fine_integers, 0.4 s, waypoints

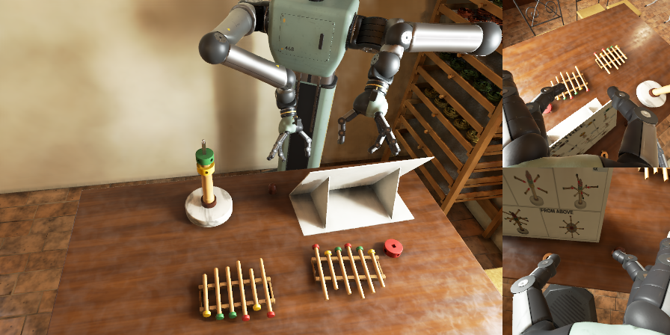R 398 76 133, 56 41 -72, 64 -76 6, 82, tips 0 -51 145, 23 102 129, 0 49 147, -23 97 134. L 593 280 402, 74 -7 -67, -9 -100 0, 66, tips 0 43 145, 23 -103 129, 0 -41 147, -23 -102 129. Base. Camera 1437 281 1036, -69 -25 -68, -36 93 2
39755,7602,13268,-25614,-9725,-10599,8212,0,-5051,14473,2303,10247,12896,0,4930,14656,-2303,9742,13367,59265,28000,40188,28374,-1248,12517,6568,0,4269,14500,2303,-10253,12914,0,-4069,14682,-2303,-10232,12936,0,0,0

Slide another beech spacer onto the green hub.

33682,15861,6608,-24705,-11293,-9752,8275,0,-4920,14471,2303,10213,12944,0,4734,14652,-2303,10129,12988,59272,28015,40221,28373,-1250,12523,6600,0,4324,14495,2303,-10271,12873,0,-4082,14677,-2303,-10224,12945,-8,-4,1
